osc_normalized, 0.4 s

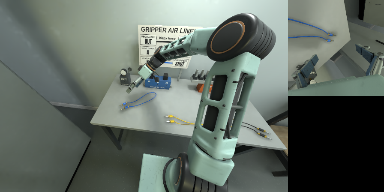R 452 293 159, -30 60 -75, -87 15 46, 138. Base. Camera -2 146 607, 67 10 -74, 14 -99 0

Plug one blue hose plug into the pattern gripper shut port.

[0.027, 0.133, -0.034, 0.035, -0.391, 0.580, -1.00, 0.000, 0.000, 0.000]
